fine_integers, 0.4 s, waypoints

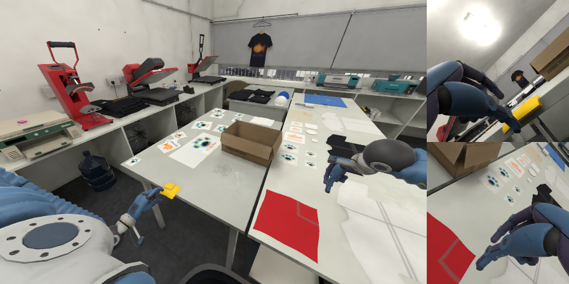R 619 -158 202, -9 9 -99, 99 9 -8, 17, tips 17 18 144, 15 67 142, 6 33 80, -9 31 70. L 343 507 24, 88 1 -47, -47 -1 -88, 25, tips 16 -12 145, 15 -71 142, 6 -33 80, -9 -31 71. Camera 76 46 648, 73 41 -54, 49 -87 0
61946,-15843,20238,-20397,-22210,-11,1666,1685,1840,14450,1513,6678,14214,632,3334,8030,-866,3115,7043,34327,50726,2438,-15759,15451,-9294,2500,1576,-1223,14457,1457,-7108,14235,601,-3338,8013,-858,-3126,7060

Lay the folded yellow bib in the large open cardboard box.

61943,-15813,20233,-20402,-22194,-73,1838,1496,1566,14391,1502,6670,14271,661,3467,8080,-868,3113,7052,34381,50671,-6,-13655,13692,-10962,2658,1429,-1104,14441,1454,-7109,14237,639,-3398,8038,-858,-3150,6981
